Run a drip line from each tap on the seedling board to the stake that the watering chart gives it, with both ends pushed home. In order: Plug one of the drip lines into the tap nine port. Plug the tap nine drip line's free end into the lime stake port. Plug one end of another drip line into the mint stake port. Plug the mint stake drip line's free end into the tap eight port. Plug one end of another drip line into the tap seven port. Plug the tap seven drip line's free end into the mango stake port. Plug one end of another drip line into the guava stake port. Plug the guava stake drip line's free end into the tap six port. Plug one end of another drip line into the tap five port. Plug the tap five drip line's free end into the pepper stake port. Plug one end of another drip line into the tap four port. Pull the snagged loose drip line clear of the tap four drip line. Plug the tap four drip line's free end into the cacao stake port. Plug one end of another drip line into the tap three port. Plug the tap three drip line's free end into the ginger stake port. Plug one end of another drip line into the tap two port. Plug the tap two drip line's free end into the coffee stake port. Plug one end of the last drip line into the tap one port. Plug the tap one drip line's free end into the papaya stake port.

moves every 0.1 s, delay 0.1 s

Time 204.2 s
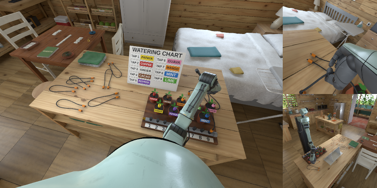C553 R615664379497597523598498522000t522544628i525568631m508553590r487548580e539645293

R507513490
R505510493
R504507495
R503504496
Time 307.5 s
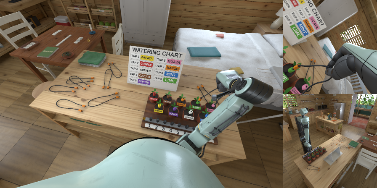C553 R605618349537590521501477597000t519548649i523561650m508554576r487552568e551645280

R500502500
hold
R500501501
R500501500
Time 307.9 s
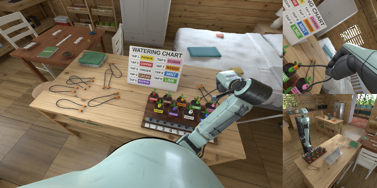C553 R605619349537590521501477597000t519548649i523561650m508554576r487552568e551646280

hold
hold
hold
hold
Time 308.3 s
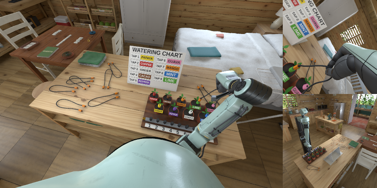C553 R605619349537590521501477597000t519548649i523561650m508554576r487552568e551646280

hold
hold
hold
hold
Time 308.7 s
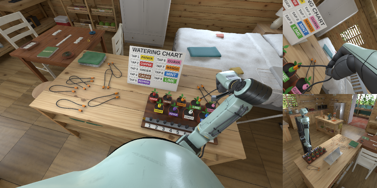C553 R605619349537590521501477597000t519548649i523561650m508554576r487552568e551646280

hold
hold
hold
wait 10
R499500501
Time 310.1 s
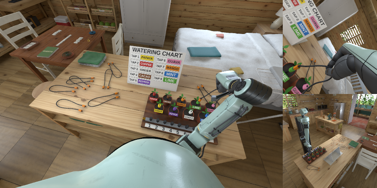C553 R605619349537590521501477597000t519548649i523561650m508554576r487552568e551646280

hold
hold
hold
hold
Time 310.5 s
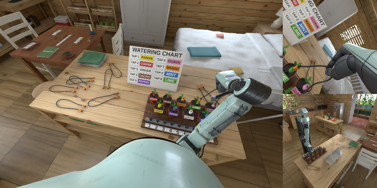C553 R605619350537590521501477597000t519548649i523561650m508554576r487552568e550646280

hold
R500501500
hold
hold
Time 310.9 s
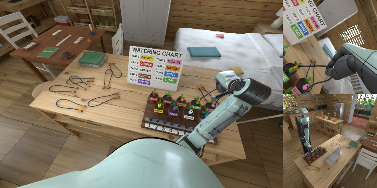C553 R605619350537590521501477597000t519548649i523561650m508554576r487552568e550646280

hold
R499501500
hold
hold
